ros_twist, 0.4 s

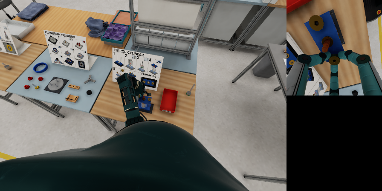R 505 141 958, 0 0 -100, -58 81 0, 20, tips 0 -18 152, 16 9 151, -16 9 152. Base. Camera 96 14 1720, 48 11 -87, 21 -98 0

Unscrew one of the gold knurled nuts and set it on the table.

twist: {linear: {x: -0.002, y: -0.003, z: 0.004}, angular: {x: -0.02, y: 0.00, z: 2.08}}
gripper: {position: 0.005}
thumb: {thumb_x: 0.000, thumb_y: 0.012, thumb_z: -0.007}
index: {index_x: -0.012, index_y: -0.007, index_z: -0.010}
middle: {middle_x: 0.012, middle_y: -0.005, middle_z: -0.010}
cmd_vel: {linear: {x: 0.000, y: 0.000}, angular: {z: 0.000}}
